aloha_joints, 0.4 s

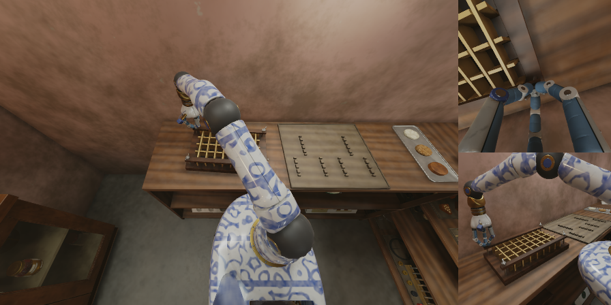R joints -35 58 -6 53 5 69 -7, 584 331 96, 0 0 -100, 80 60 0, 10, tips 0 -11 146, 12 3 146, -13 9 146. Torso joints 497. Base. Head 0 57. Camera 9 151 728, 54 0 -84, 0 -100 0
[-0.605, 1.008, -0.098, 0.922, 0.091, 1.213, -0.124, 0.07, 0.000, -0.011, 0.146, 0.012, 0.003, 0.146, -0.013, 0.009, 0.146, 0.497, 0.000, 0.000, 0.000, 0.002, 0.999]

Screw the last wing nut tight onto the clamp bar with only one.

[-0.675, 1.029, -0.269, 0.906, 0.246, 1.229, 0.771, 0.00, 0.000, -0.001, 0.140, -0.006, 0.003, 0.137, 0.001, -0.006, 0.136, 0.497, 0.000, 0.000, 0.000, 0.003, 0.999]
